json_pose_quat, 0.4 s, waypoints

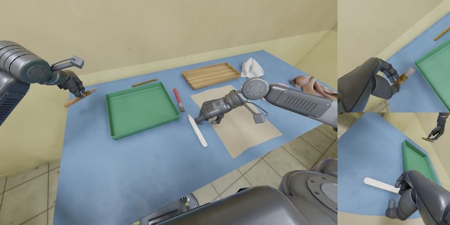R 338 -271 49, 0 0 -100, 21 98 0, 20, tips 17 23 106, 17 71 107, 6 44 75, -10 40 66, -21 39 60. L 568 227 134, -1 -1 -100, -99 -11 1, 10, tips 16 -34 124, 24 -59 125, 6 -58 124, -10 -43 56, -22 -41 51. Base. Camera 130 -23 487, 57 -19 -80, -27 -96 3
{"right": {"position": [0.338, -0.271, 0.049], "rotation": [0.002, 0.107, 0.994, 0.000], "gripper": 0.020, "thumb": [0.017, 0.023, 0.106], "index": [0.017, 0.071, 0.107], "middle": [0.006, 0.044, 0.075], "ring": [-0.010, 0.040, 0.066], "little": [-0.021, 0.039, 0.060]}, "left": {"position": [0.568, 0.227, 0.134], "rotation": [0.005, 0.746, -0.666, -0.001], "gripper": 0.010, "thumb": [0.016, -0.034, 0.124], "index": [0.024, -0.059, 0.125], "middle": [0.006, -0.058, 0.124], "ring": [-0.010, -0.043, 0.056], "little": [-0.022, -0.041, 0.051]}, "base": [0.000, 0.000, 0.000]}

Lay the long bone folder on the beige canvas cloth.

{"right": {"position": [0.339, -0.235, 0.028], "rotation": [0.001, -0.021, 1.000, 0.001], "little": [-0.022, 0.039, 0.059]}, "left": {"gripper": 0.000, "thumb": [0.018, -0.049, 0.119], "index": [0.022, -0.049, 0.121], "middle": [0.006, -0.052, 0.121], "little": [-0.021, -0.041, 0.051]}}
